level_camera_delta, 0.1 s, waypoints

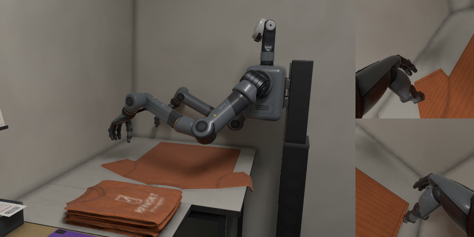R -65 427 2077, 2 100 0, -96 2 27, 82, tips 17 1 125, 28 96 126, 6 102 125, -17 99 121. L -253 409 1647, 1 100 0, 77 -1 -64, 61, tips 17 -8 124, 27 -85 125, 6 -87 125, -16 -85 121. Base. Camera 550, 0 18 98, 100 -3 0

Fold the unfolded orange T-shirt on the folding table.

R498510501500500500501t500499499i500498499m500497500r500495500 L491514512501505501495t500499500i500502500m500502500r500502500 B500500500
